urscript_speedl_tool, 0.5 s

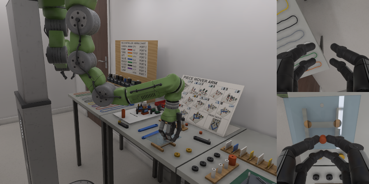R 153 422 789, 0 100 0, 79 0 61, 9, tips 18 -12 146, 18 13 146, -18 7 146, -18 -4 146. L -560 285 1520, 0 100 0, -98 0 -21, 30, tips 18 23 147, 18 -23 147, -18 -23 146, -18 23 147. Base. Camera 480, 0 25 97, 100 -2 0

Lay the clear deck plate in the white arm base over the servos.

speedl(in_tool([0.192, 0.099, -0.068, 0.01, 0.04, -0.71]), a=5) # right
rq_move(255) # right
set_thumb([0.000, 0.023, -0.014]) # right
set_index([0.000, -0.030, -0.022]) # right
set_middle([0.000, -0.031, -0.025]) # right
set_ring([0.000, 0.030, -0.025]) # right
speedl(in_tool([-0.001, 0.001, 0.000, 0.00, 0.00, 0.00]), a=5) # left
rq_move(195) # left
set_thumb([0.000, 0.000, 0.000]) # left
set_index([0.000, 0.000, 0.000]) # left
set_middle([0.000, 0.000, 0.000]) # left
set_ring([0.000, 0.000, 0.000]) # left
set_base([0.000, 0.000, 0.000])
